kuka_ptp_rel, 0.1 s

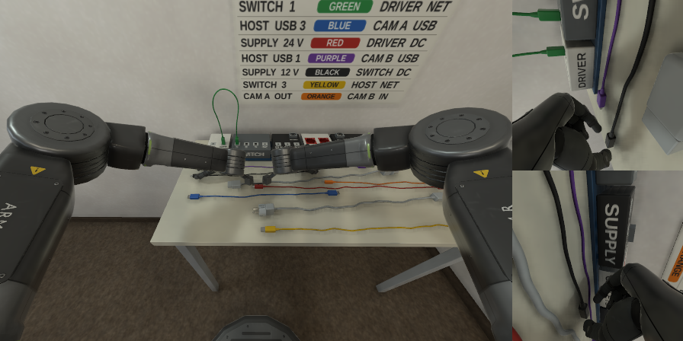R joints 111 16 -126 85 48 -85 58, 633 -211 26, 6 -78 -63, 100 7 0, 14, tips 15 26 124, 15 67 125, 6 43 75, -10 40 66, -21 39 59. L joints 112 14 -127 86 54 -90 64, 608 212 25, -4 78 -63, -100 -5 0, 14, tips 15 -26 124, 15 -67 125, 7 -43 74, -10 -40 66, -22 -39 60. Torso joints 184. Base. Head 0 35. Camera 164 0 469, 71 0 -70, 0 -100 0

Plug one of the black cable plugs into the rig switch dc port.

R: PTP_REL {A1 -0.54, A2 0.09, A3 0.22, A4 -0.27, A5 -0.34, A6 0.02, A7 0.10}
R: GRIP(13.9)
L: PTP_REL {A1 -0.73, A2 0.08, A3 0.41, A4 -0.30, A5 -0.64, A6 -0.18, A7 -0.08}
L: GRIP(14.5)
